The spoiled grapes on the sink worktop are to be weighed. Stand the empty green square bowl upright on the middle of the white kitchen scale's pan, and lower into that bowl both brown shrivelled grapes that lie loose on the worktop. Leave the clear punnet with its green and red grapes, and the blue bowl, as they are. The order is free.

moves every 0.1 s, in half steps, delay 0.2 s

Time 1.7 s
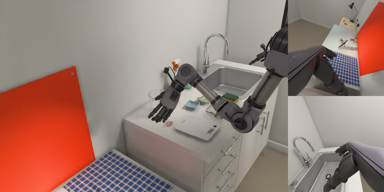C528 R671647623451563561573491568096t515488623i526605624m505606625r484606622l460602603e736644527 L502647493440569541525468591096t515512623i526395624m505394625r484394622l460398603e596651462

hold
Rm500498500
Rm500481499r501490501l500498501
Rm500456485r504458494l505476507
Rm500446462r505437467l511447495
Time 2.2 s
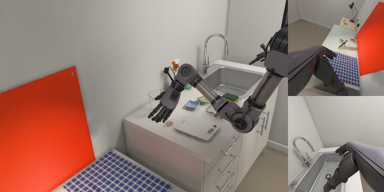C528 R671647623451563561573491568096t515488623i526605624m505606625r484606622l460602603e736644527 L502647493440569541525468591096t515512623i526395624m505394625r484394622l460398603e596651462

Ri500499500m500461457r503451447l512441467
Rm500484471r501480456l507465454
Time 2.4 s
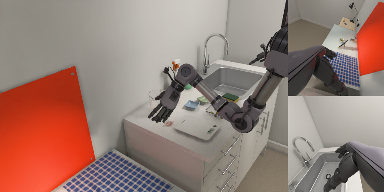C528 R671647623451562561573491568091t515488623i526605624m505582622r486588622l462594607e736644527 L502647493440569541525468591096t515512623i526395624m505394625r484394622l460398603e596651462

Rr500498479l501492468
Ri500501500m500499494r500501493l499502486
